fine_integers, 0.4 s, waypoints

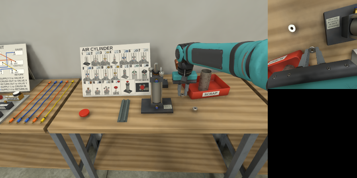R 593 -8 50, 0 0 -100, 25 97 0, 22. Base. Camera -18 317 539, 83 -10 -56, -17 -98 -9
59267,-820,5021,3916,31159,-5,2212,0,0,0

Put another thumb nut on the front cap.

59725,5512,20473,1379,31402,54,0,3,-1,-2
